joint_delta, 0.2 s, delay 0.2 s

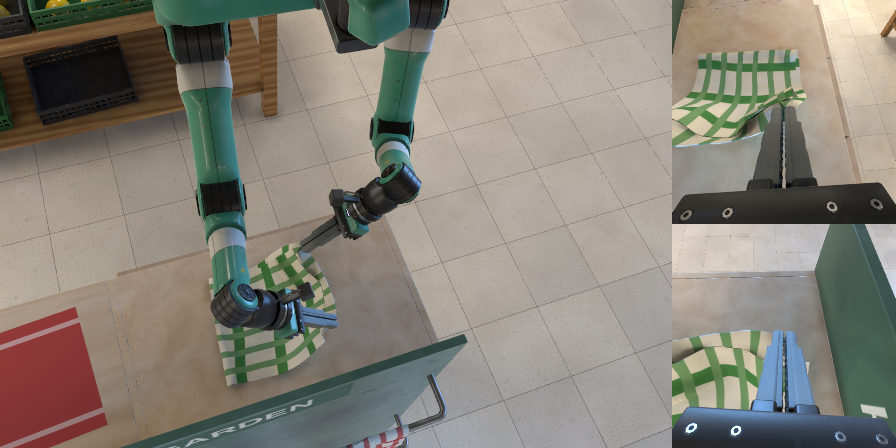R joints 5 36 76 -132 105 -74, 450 -62 1278, 6 71 -70, 100 -9 0, 2. L joints -18 10 119 -137 104 -48, 282 -64 1275, 3 -71 -71, -100 -4 0, 2. Torso joints 621. Base. Camera 810 -250 2488, -41 19 -89, 27 96 8

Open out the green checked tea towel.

R670519524695542541499 L416591464554417588503 B500500500
